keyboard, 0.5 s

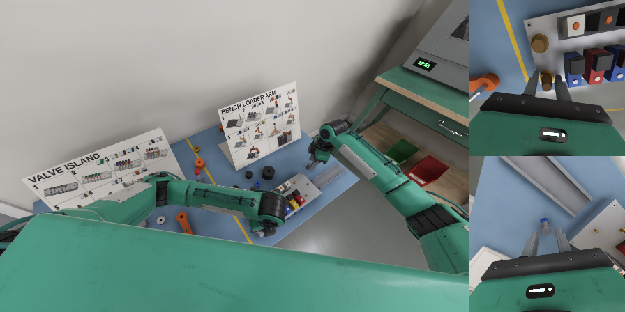R 361 660 445, 0 100 0, -20 0 -98, 36. L 101 668 158, -1 100 0, 98 1 21, 34. Base. Camera 714, 0 81 59, 100 0 0

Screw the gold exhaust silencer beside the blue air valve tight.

L> e40 x16
